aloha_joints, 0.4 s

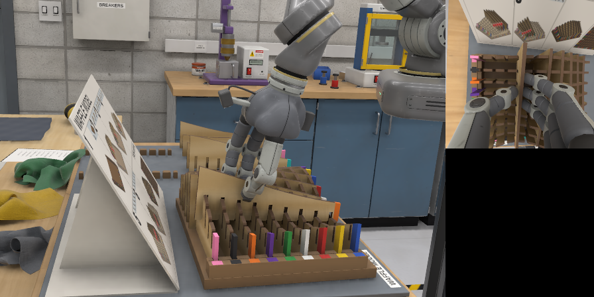R joints -32 49 43 97 -79 63 154, 401 517 131, 28 1 -96, 39 -91 11, 5, tips 0 -15 174, 30 13 178, 0 14 178, -30 13 178. Torso joints 863. Base. Camera 275 1353 428, 19 -94 -27, -98 -21 5
[-0.554, 0.862, 0.758, 1.688, -1.383, 1.092, 2.691, 0.04, 0.000, -0.015, 0.174, 0.030, 0.013, 0.178, 0.000, 0.014, 0.178, -0.030, 0.013, 0.178, 0.863, 0.000, 0.000, 0.000]

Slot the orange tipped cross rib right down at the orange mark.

[-0.538, 0.801, 0.785, 1.679, -1.331, 1.138, 2.621, 0.05, 0.000, -0.016, 0.175, 0.030, 0.016, 0.178, 0.000, 0.016, 0.178, -0.030, 0.016, 0.178, 0.864, 0.000, 0.000, 0.000]
